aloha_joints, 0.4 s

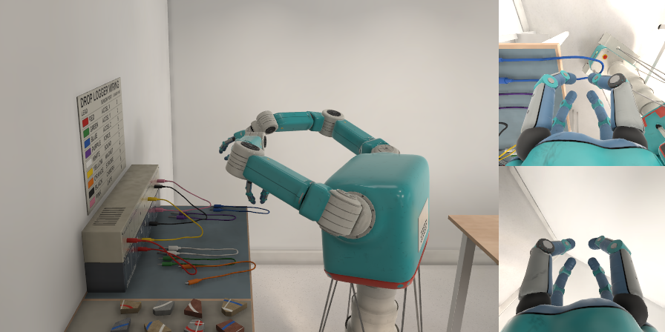R joints 101 59 -75 95 -116 61 -77, 661 -179 160, 76 14 -64, 57 -61 55, 32, tips 0 -22 123, 22 0 123, 0 23 124, -23 0 123. L joints 113 19 -84 71 -68 84 -31, 458 -57 47, -6 -3 -100, -26 -96 4, 29, tips 0 21 124, 20 0 123, 0 -21 123, -20 0 124. Torso joints 277. Base. Camera -232 1346 650, 44 -85 -29, -89 -46 2
[1.970, 0.329, -1.457, 1.248, -1.192, 1.473, -0.546, 0.23, 0.000, 0.021, 0.124, 0.020, 0.000, 0.123, 0.000, -0.021, 0.123, -0.020, 0.000, 0.124, 1.769, 1.030, -1.313, 1.660, -2.025, 1.070, -1.349, 0.26, 0.000, -0.022, 0.123, 0.022, 0.000, 0.123, 0.000, 0.023, 0.124, -0.023, 0.000, 0.123, 0.277, 0.000, 0.000, 0.000]

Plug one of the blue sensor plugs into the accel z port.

[2.061, 0.363, -1.572, 1.362, -1.360, 1.470, -0.425, 0.23, 0.000, 0.022, 0.124, 0.021, 0.000, 0.123, 0.000, -0.022, 0.123, -0.021, 0.000, 0.123, 1.769, 1.030, -1.313, 1.660, -2.025, 1.070, -1.349, 0.25, 0.000, -0.022, 0.123, 0.022, 0.000, 0.123, 0.000, 0.023, 0.124, -0.023, 0.000, 0.124, 0.277, 0.000, 0.000, 0.000]
